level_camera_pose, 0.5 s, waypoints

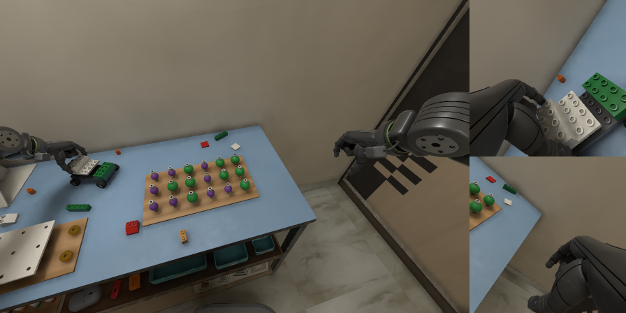R 270 328 301, 1 100 0, -17 0 98, 30, tips 13 10 105, 12 69 105, 5 36 63, -8 34 55, -18 33 50. L -540 455 414, 0 100 1, -12 1 -99, 39, tips 14 -3 105, 14 -72 105, 5 -38 53, -9 -36 47, -18 -35 43. Base. Head 0 46. Camera 526, 0 72 70, 100 0 0
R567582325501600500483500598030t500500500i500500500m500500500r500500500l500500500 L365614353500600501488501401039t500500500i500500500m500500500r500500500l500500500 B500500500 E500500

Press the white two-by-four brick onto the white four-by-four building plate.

R567582325501600500483501598030r500500499 L365617353501600500488500401025t501460492i503538489
